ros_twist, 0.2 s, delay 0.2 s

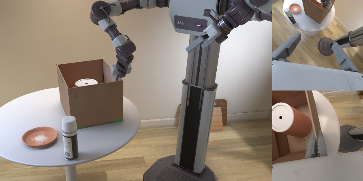R 264 -367 228, -32 -48 -82, -83 55 0, 4. L 406 160 561, -7 -69 -72, -98 16 -6, 104. Camera 1520 605 905, -75 -50 -42, -56 83 3

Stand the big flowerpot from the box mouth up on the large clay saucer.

right_twist: {linear: {x: -0.063, y: 0.109, z: 0.000}, angular: {x: 0.00, y: 0.00, z: 0.15}}
right_gripper: {position: 0.001}
left_twist: {linear: {x: 0.000, y: 0.000, z: 0.000}, angular: {x: 0.00, y: 0.00, z: 0.00}}
left_gripper: {position: 0.104}
